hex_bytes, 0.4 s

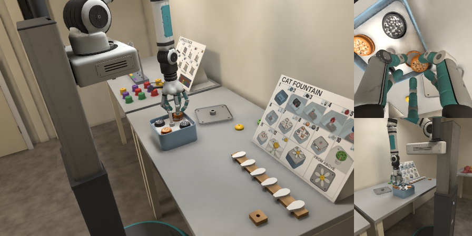R -86 567 1210, 0 100 0, 85 0 53, 48, tips 0 -31 147, 30 -9 146, 19 27 147, -18 25 146, -29 -10 147. Base. Camera 686, -6 45 89, 99 14 0

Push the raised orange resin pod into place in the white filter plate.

8017FD7D98008008009E48007E78008177F57FF8268358007F48127FF7E87F8800800800800
